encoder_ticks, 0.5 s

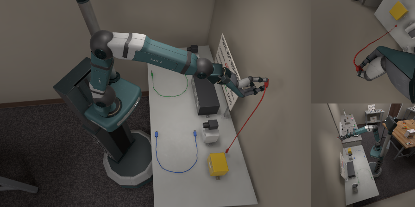R joints -24 11 98 3 162, 683 269 1450, 80 55 23, 35 -12 -93, 4, tips 13 33 124, 16 59 126, 6 45 62. Torso joints 778. Base. Camera 615 -296 2024, -34 43 -84, 84 54 -6
1779,2173,3168,2080,3892,4,13,33,124,16,59,126,6,45,62,778,0,0,2048

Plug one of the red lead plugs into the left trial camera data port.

1778,2172,3168,2080,3891,0,19,62,111,22,28,110,6,44,63,778,0,0,2048
